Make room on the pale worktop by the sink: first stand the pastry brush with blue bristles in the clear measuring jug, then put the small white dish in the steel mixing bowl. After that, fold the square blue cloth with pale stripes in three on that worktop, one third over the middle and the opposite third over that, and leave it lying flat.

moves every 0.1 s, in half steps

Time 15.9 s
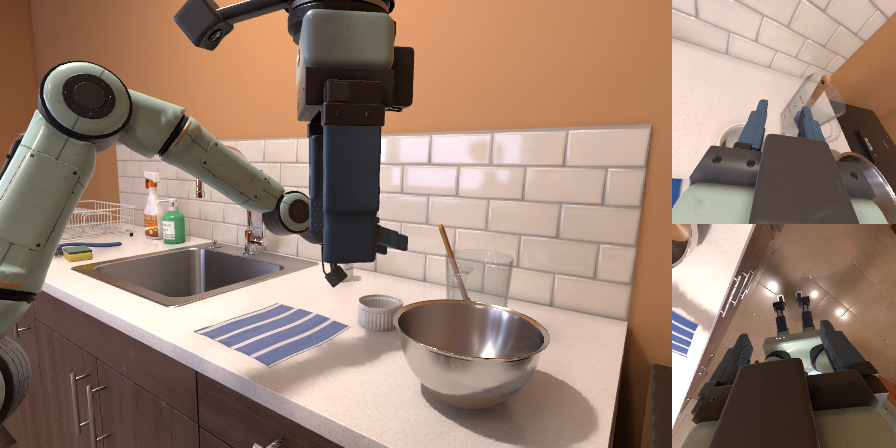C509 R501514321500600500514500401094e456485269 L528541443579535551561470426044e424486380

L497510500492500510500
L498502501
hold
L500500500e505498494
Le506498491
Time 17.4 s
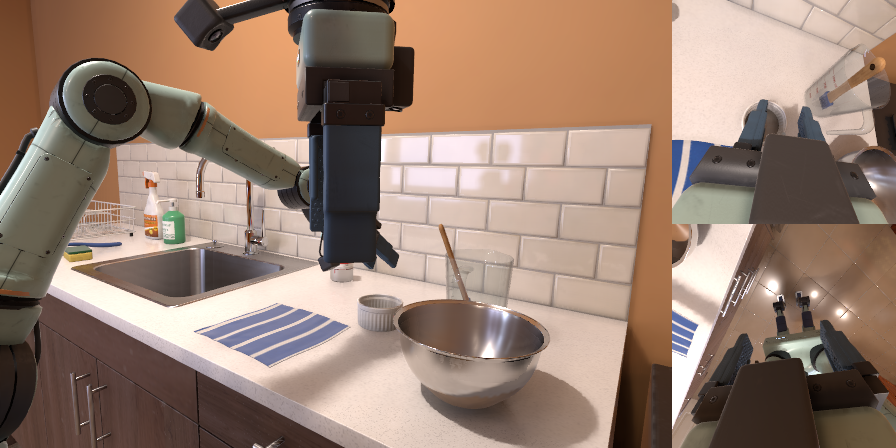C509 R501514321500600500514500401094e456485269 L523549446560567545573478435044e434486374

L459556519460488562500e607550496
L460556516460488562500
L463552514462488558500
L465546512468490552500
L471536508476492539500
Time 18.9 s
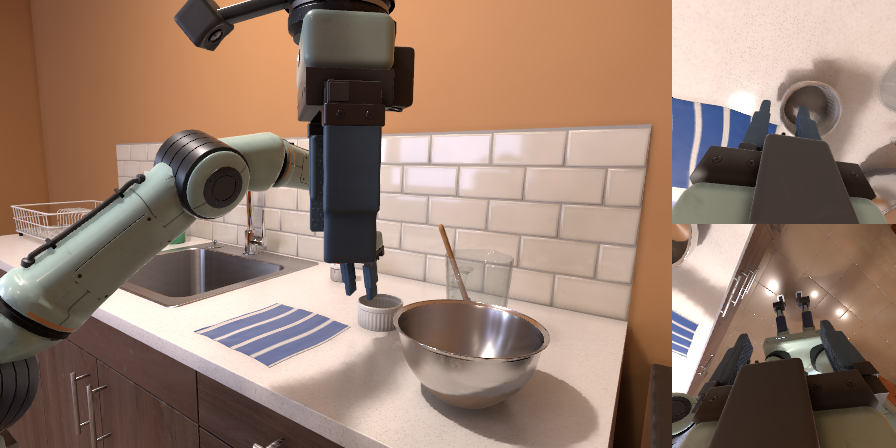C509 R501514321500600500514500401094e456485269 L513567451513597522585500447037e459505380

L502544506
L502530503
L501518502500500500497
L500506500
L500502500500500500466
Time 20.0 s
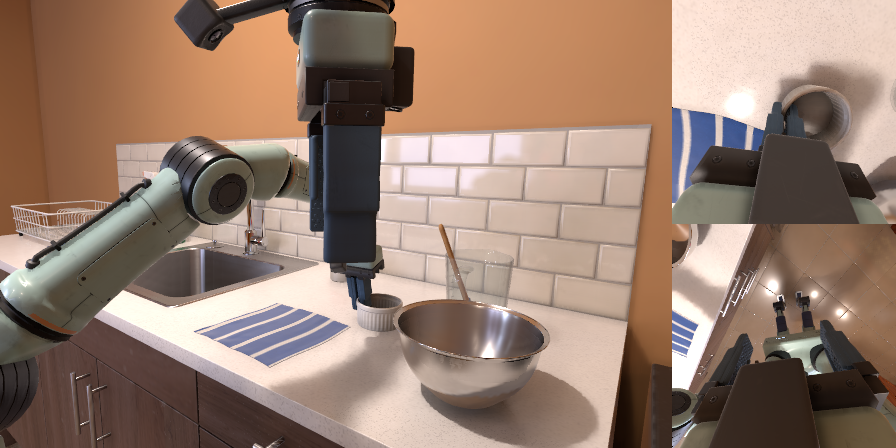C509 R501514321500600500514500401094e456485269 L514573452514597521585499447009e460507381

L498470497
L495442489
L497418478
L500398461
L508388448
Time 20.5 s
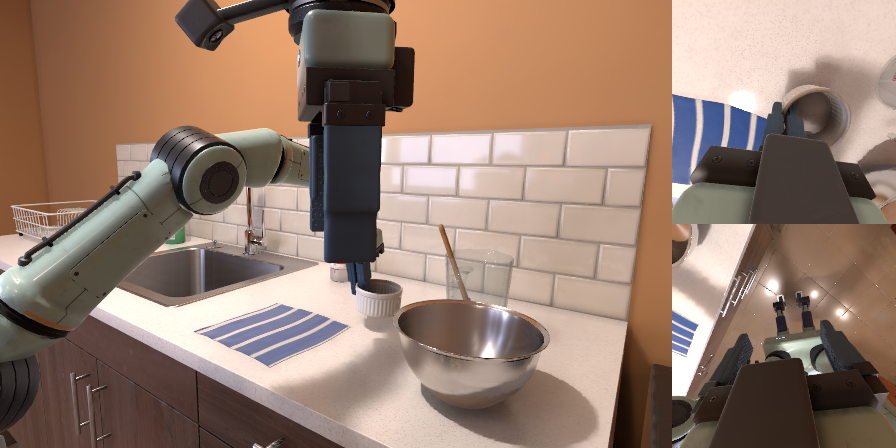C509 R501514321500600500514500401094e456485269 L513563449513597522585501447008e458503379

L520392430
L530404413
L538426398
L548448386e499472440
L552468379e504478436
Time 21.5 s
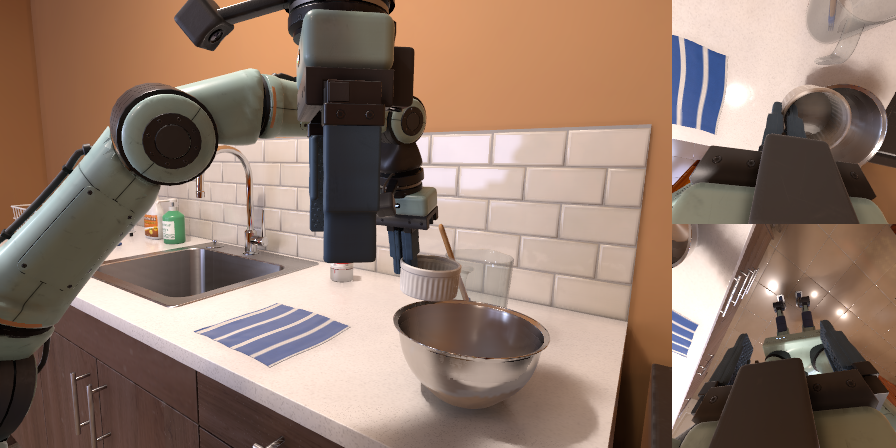C509 R501514321500600500514500401094e456485269 L529543408513597522585501447008e457494358

L553498390499500498500
L543498411
L526498443
hold
hold
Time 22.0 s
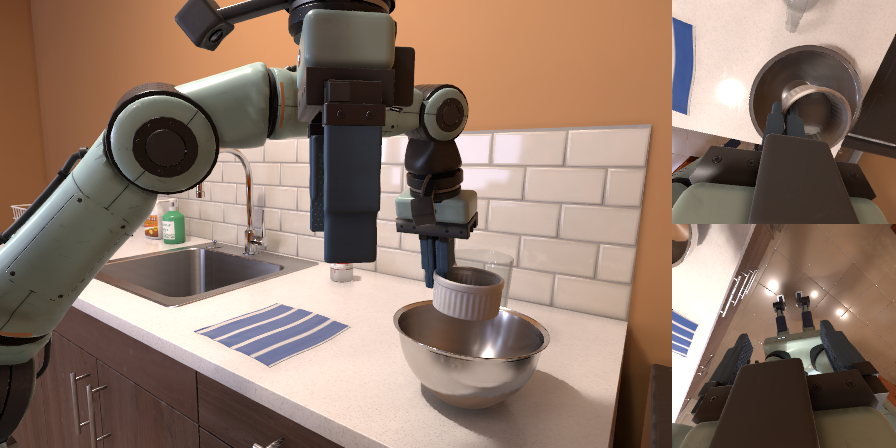C509 R501514321500600500514500401094e456485269 L537543391513597522585500447008e460495351

hold
hold
L500518500
L500538500
L500568500
L500588500
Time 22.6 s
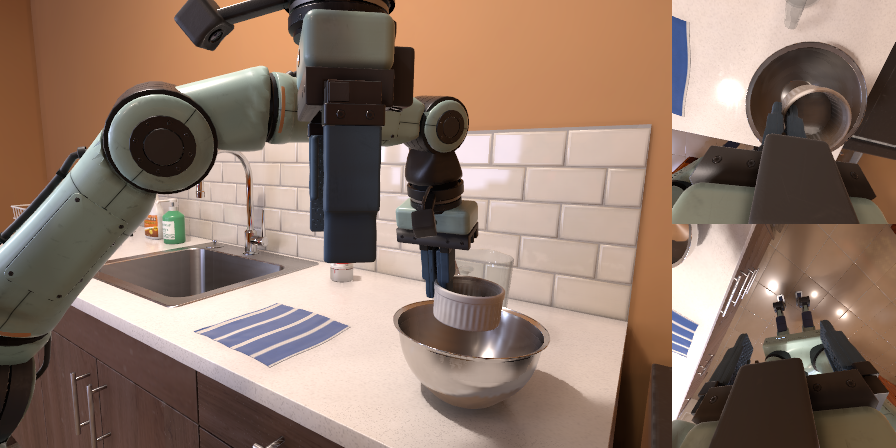C509 R501514321500600500514500401094e456485269 L537548391513597522585500447008e460495350

L500602500e510506483
L499606498e513510484
L500594500
L500578500
L500558500
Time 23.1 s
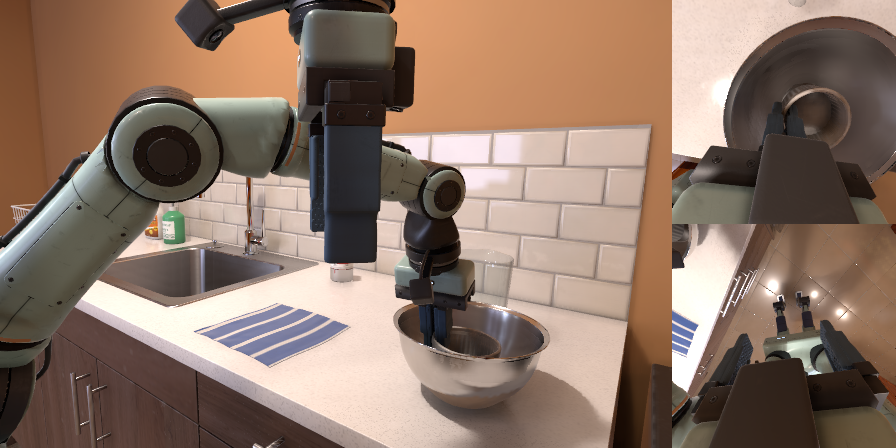C509 R501514321500600500514500401094e456485269 L537567391513597522585500447008e462497348

L500542500500500500514
L503524498
L505512494
hold
L505502497
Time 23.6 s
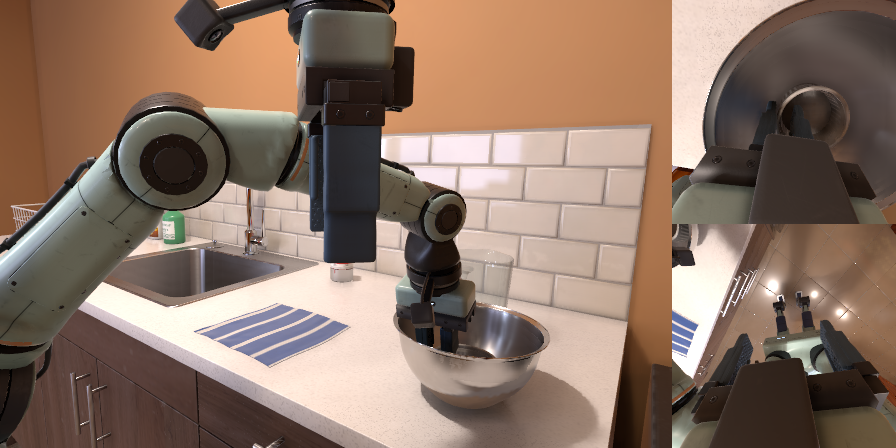C509 R501514321500600500514500401094e456485269 L537572391513597522585500447022e464498347

hold
hold
hold
L500478500
L500452500
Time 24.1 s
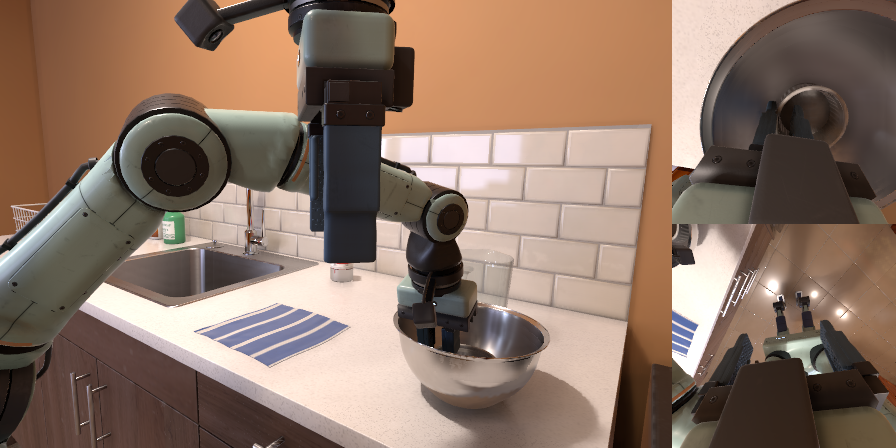C509 R501514321500600500514500401094e456485269 L538571391513597522585500447022e464499347

L500414500
L496390501
L477384509498502501500
L452392519495504503500
L421420533490506507500
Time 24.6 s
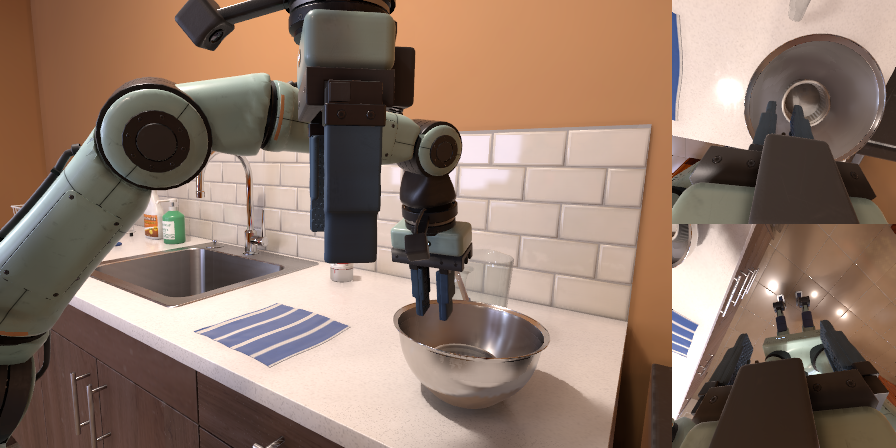C509 R501514321500600500514500401094e456485269 L534551392513597520584500446022e459494350

L394450544489506508500
L379484550485508510500
L373510552485508510503e410458553
L376536550486510512500
L381554546486508512500
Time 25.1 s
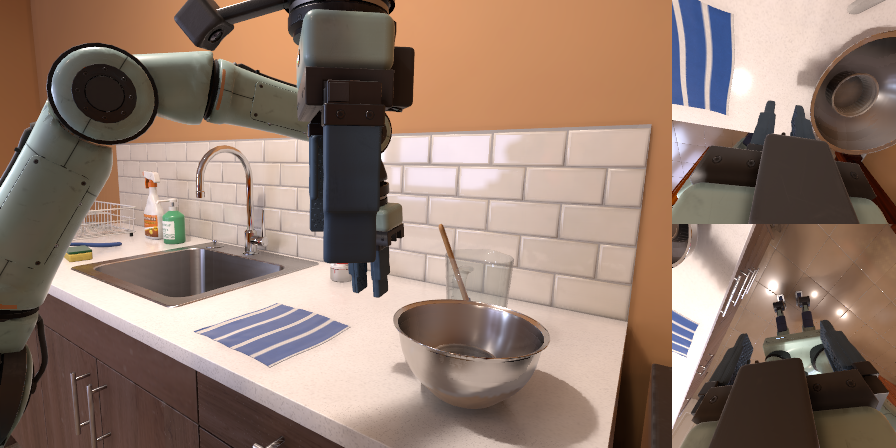C509 R501514321500600500514500401094e456485269 L511550402508599511581500442025e442485360

L389572543488508511500
L395584542487506509504
L401592540489506508500
L406594536489506508500
L420582532490506507500
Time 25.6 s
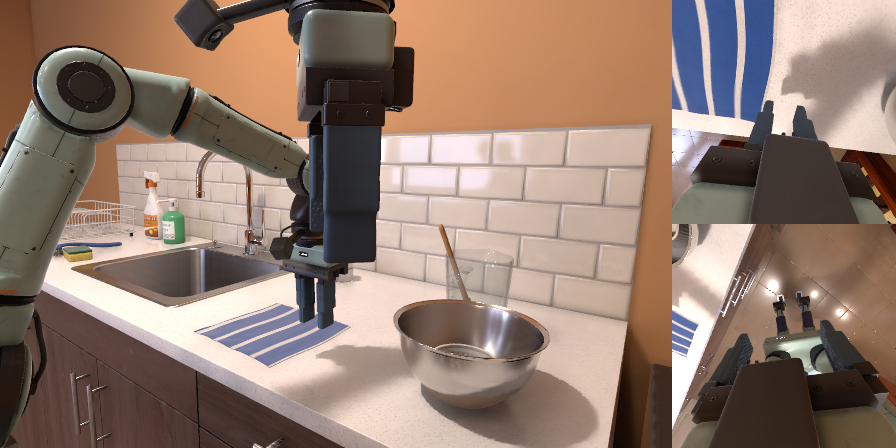C509 R501514321500600500514500401094e456485269 L491567410502600503578500438029e430483371

L437566525
L460540516495504503500
L479520508498502501500
hold
hold
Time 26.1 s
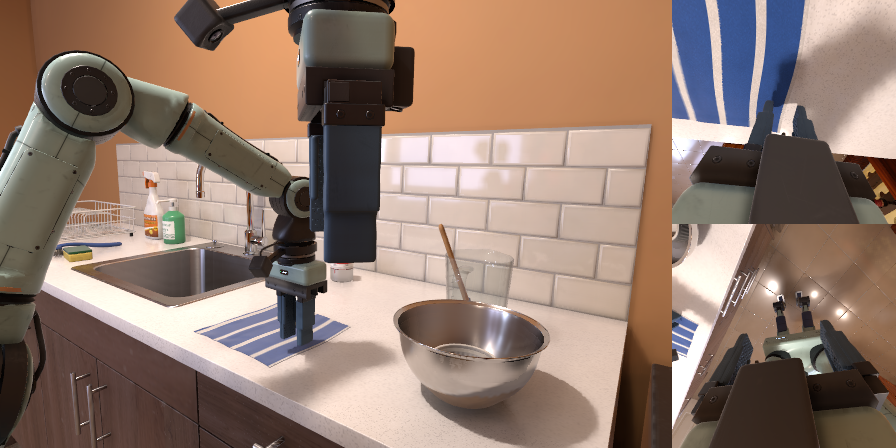C509 R501514321500600500514500401094e456485269 L484573413500600500577500436029e428484374

hold
L501516502500498500500
L501530502
L501538502
L501536502500498500493
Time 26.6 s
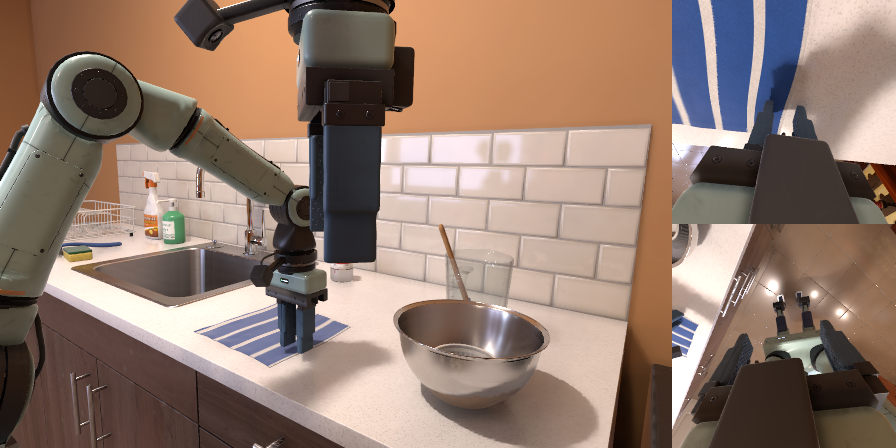C509 R501514321500600500514500401094e456485269 L484577413500600500578500437029e431484373

L498524504
L495514506500500500492
L492506506
L490506507500500500493
L487506509500500500493
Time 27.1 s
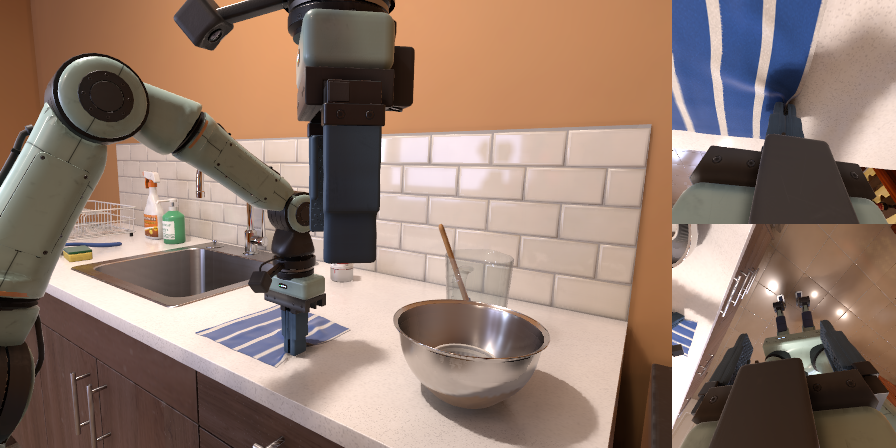C509 R501514321500600500514500401094e456485269 L483579414500600500578500437004e433485372

L487506509
L489506508500500500495
hold
hold
hold
hold
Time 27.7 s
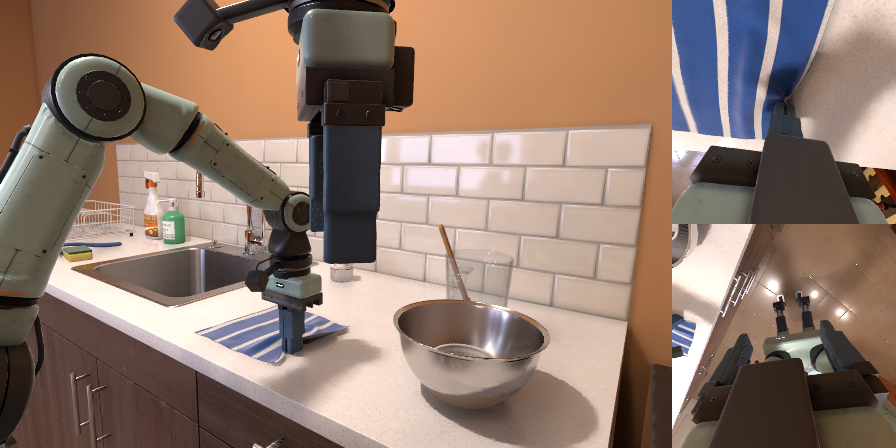C509 R501514321500600500514500401094e456485269 L482579415501600500578499437002e431485373

L493490505494494492500
L491474509486488480500
L490458510478482469500
L489448512475480464500
L484450516473480461500
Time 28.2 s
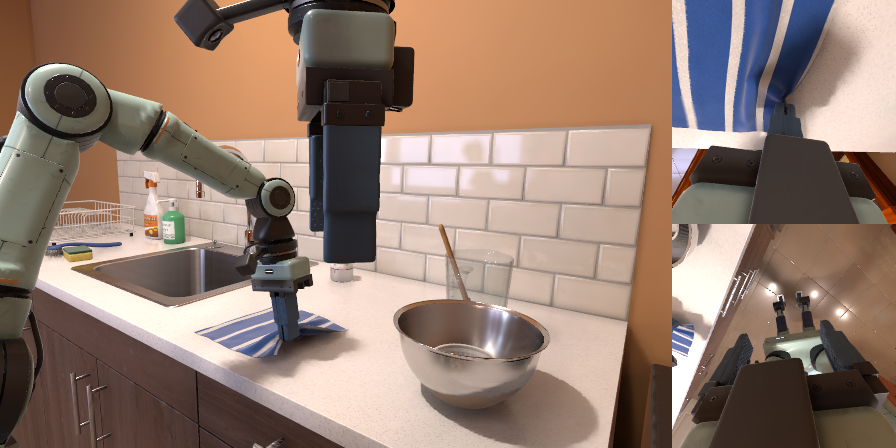C509 R501514321500600500514500401094e456485269 L481573417516598490581481445002e416486383

L479456522474480459500
L471464528475482457500
L465474530475484457500
L458482534476488456500
L455490536476494456500
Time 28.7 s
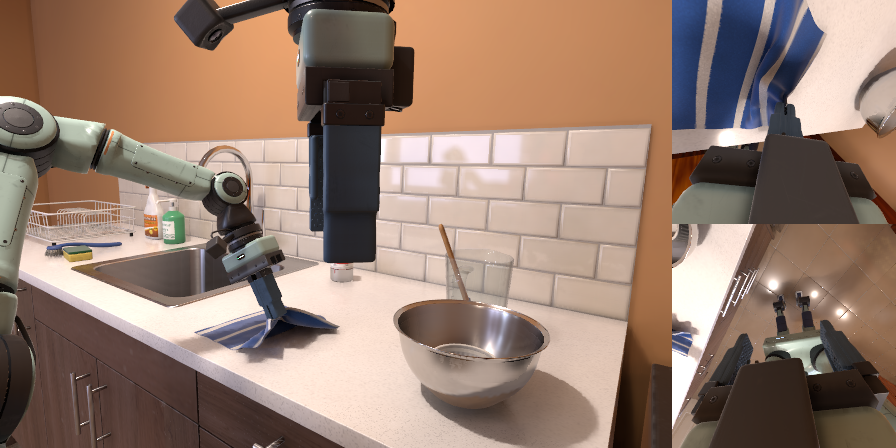C509 R501514321500600500514500401094e456485269 L475567422545586477577449460002e391494394

L455500536476502456500
L454510535476510456500
L452526533477518460500
L452542533480526468500
L456556528486528480500
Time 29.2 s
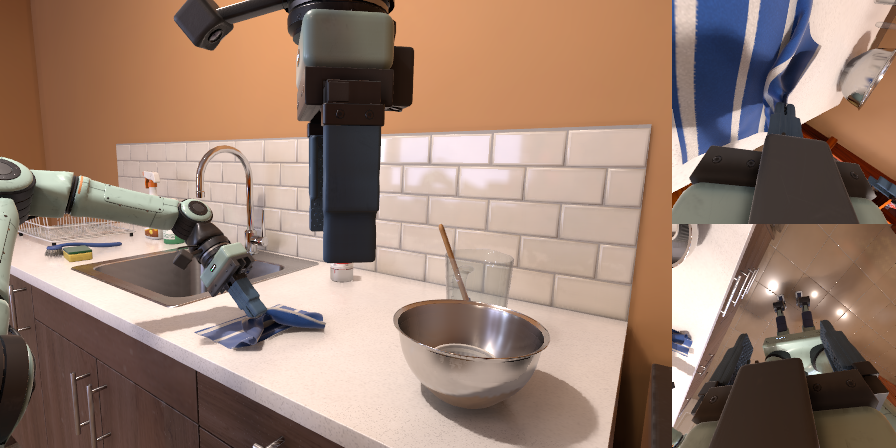C509 R501514321500600500514500401094e456485269 L465570429563566460556425464002e373513404

L466558521493528490500
L479544512
L489524505
L496510501501504502500
hold
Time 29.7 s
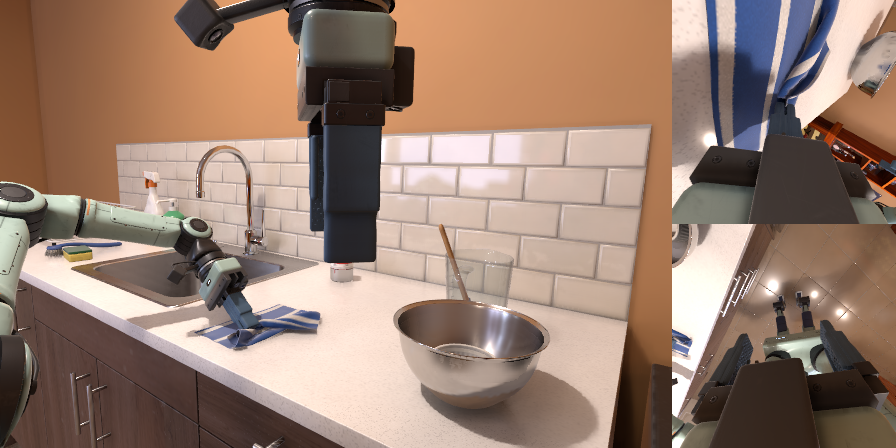C509 R501514321500600500514500401094e456485269 L462577431560564452550423460002e373523410

L498502501
hold
L500502500500500500500
L498500501
L490490507
L481480515
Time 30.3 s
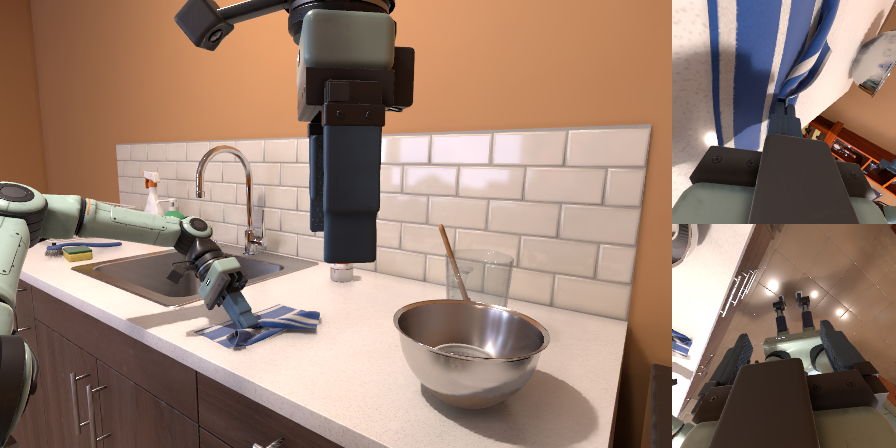C509 R501514321500600500514500401094e456485269 L461577432560564452550423460002e373523410

L472480522498500497500
L467488526495500493500
L473496521
hold
hold
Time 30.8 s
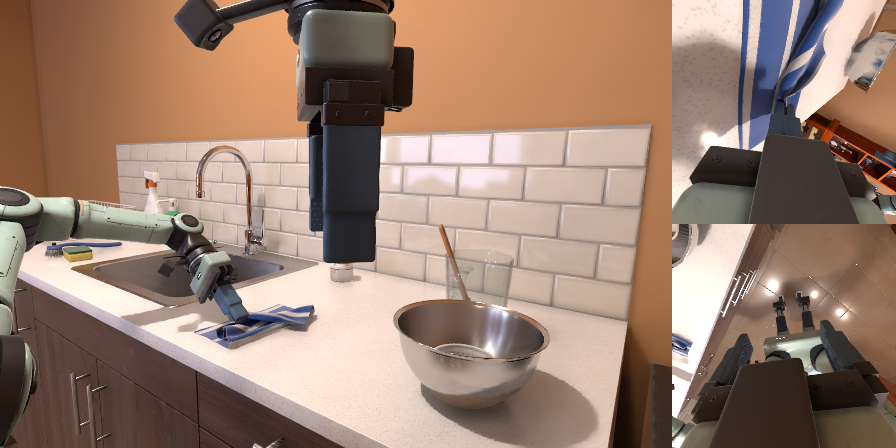C509 R501514321500600500514500401094e456485269 L456574436561562451548421462002e371525410

L500500500
hold
hold
L511492492
L523486481
L538482471
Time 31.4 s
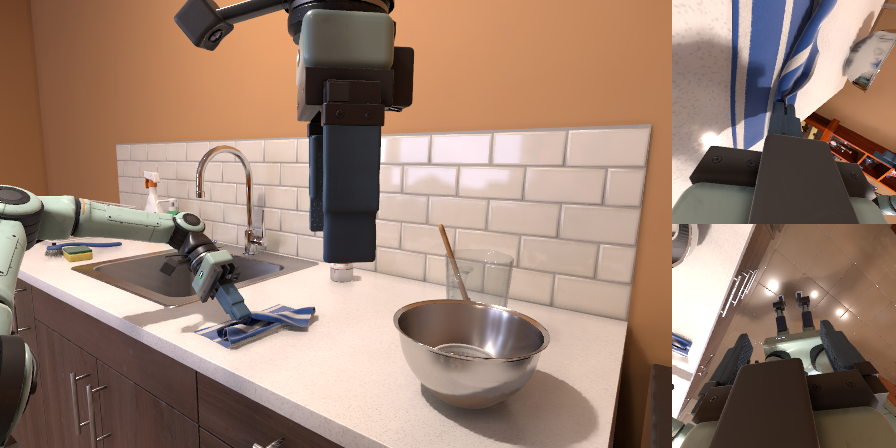C509 R501514321500600500514500401094e456485269 L458573434561562451548421461002e371524410

L544488465
L545494464
L542500466
L530502477
L518502487
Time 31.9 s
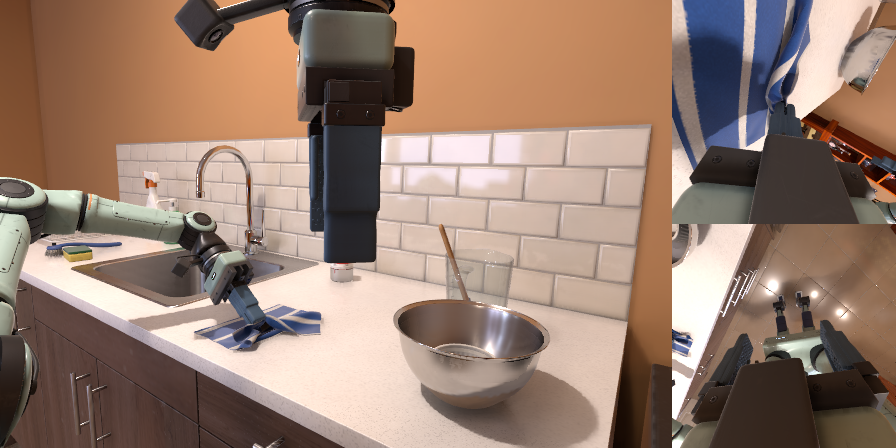C509 R501514321500600500514500401094e456485269 L466572428561562451548421461002e374521410

hold
L502500499
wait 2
L503486498507500510500e509478491
L508472494514500517500
L513458491522500528500
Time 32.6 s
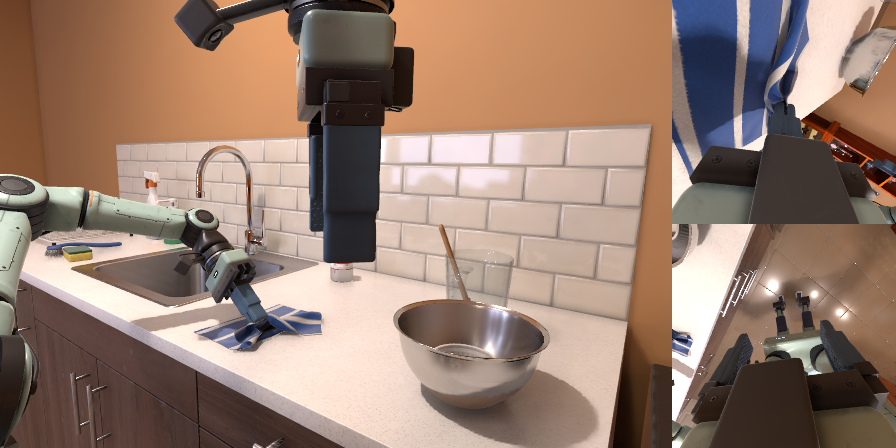C509 R501514321500600500514500401094e456485269 L467571428559565452551424460002e375519409

L517456486526500533500
L522462482528500537500
L525472480528500537500
L528482478528500537500
L530490477528500537500
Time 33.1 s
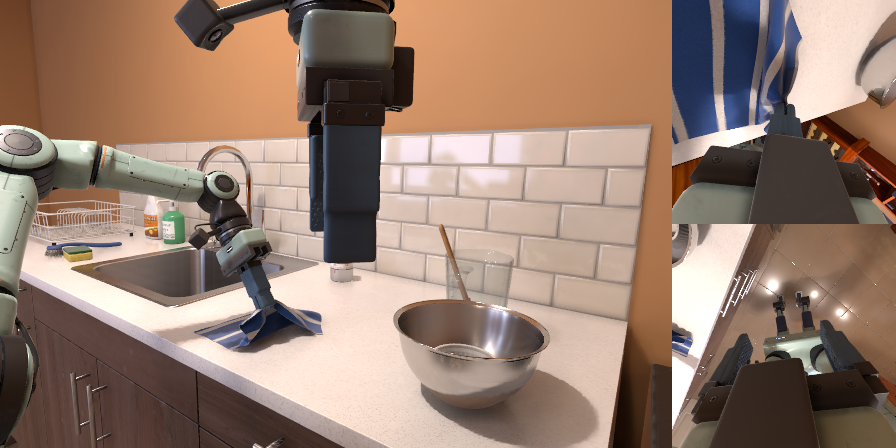C509 R501514321500600500514500401094e456485269 L471564424542584466566446447002e387501401

L533502474528500537500
L535514473530500535500
L535526470530500535500
L538534471530500535500
L539548468528502537500
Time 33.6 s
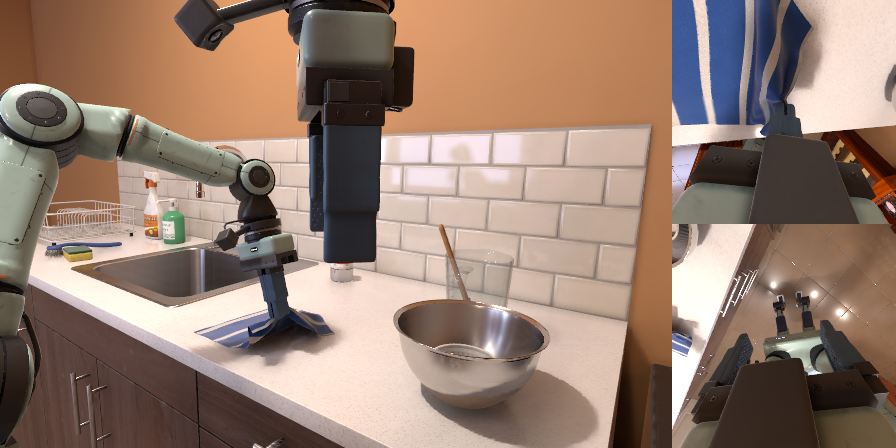C509 R501514321500600500514500401094e456485269 L477566419520597484576475440002e404490390

L540556470527500535500
L533560474523500530500e659470392
L526556482519500521500e635486406
L515542490512500514500e584500446
L507526495
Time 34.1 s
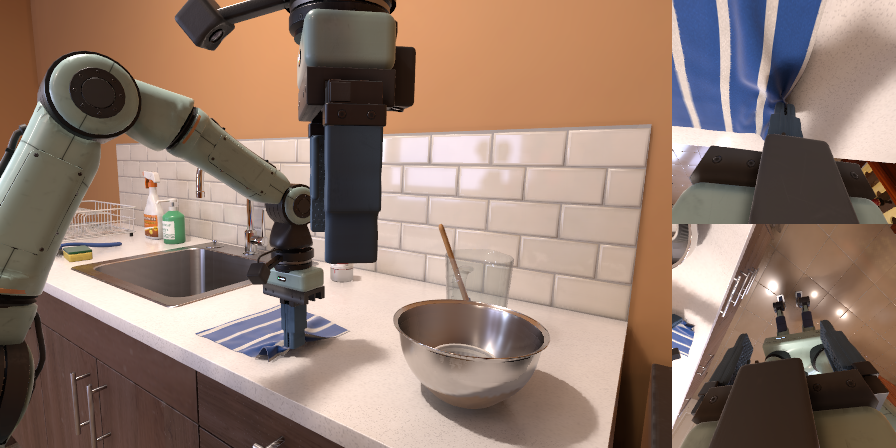C509 R501514321500600500514500401094e456485269 L484577414501600499578499437002e431484372

hold
hold
hold
hold
L505498497500500500513
L508494494500500500526
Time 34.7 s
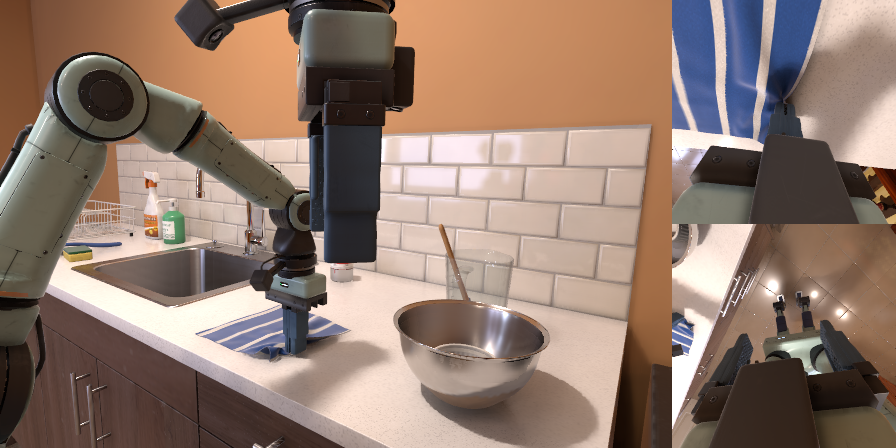C509 R501514321500600500514500401094e456485269 L484578414500600500578500437008e433485372

L513492491
L513488491
L510476493
L505456497500500500507
L496428508
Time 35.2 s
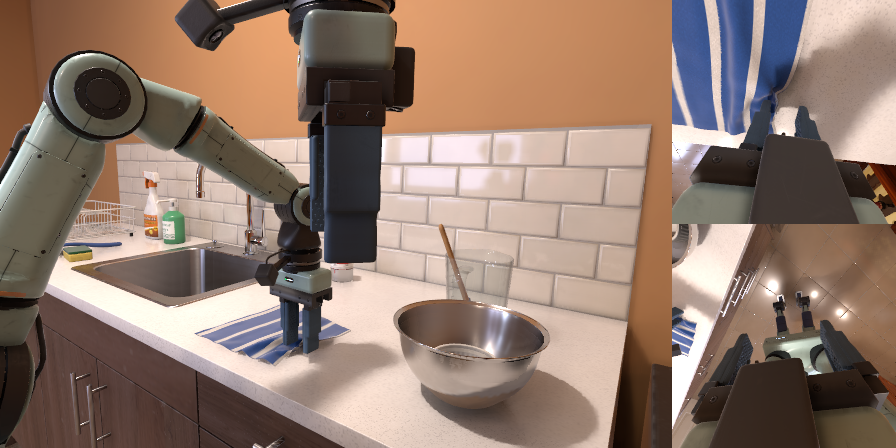C509 R501514321500600500514500401094e456485269 L486575412500600500578500437035e432484371

L485406520500500500514
L473396541
L461396556500500500514
L454400566
L454402566500498500507
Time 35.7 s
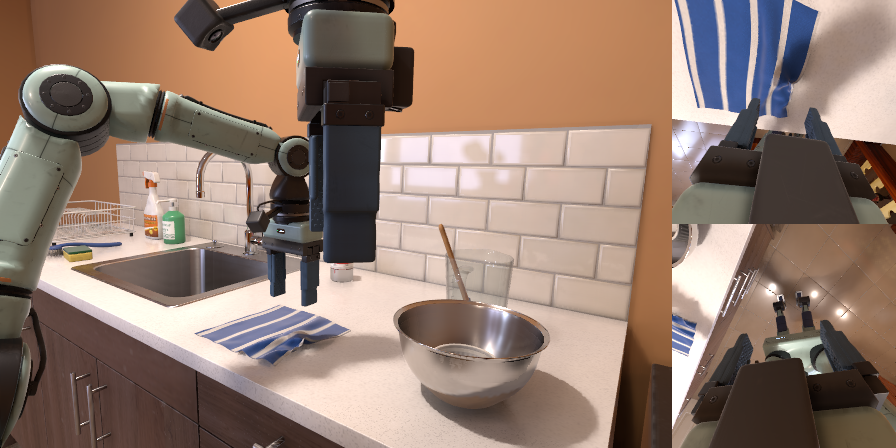C509 R501514321500600500514500401094e456485269 L482556419500600500578500437063e416487385

L460416557
L469432543
L479458527
L490478514
hold
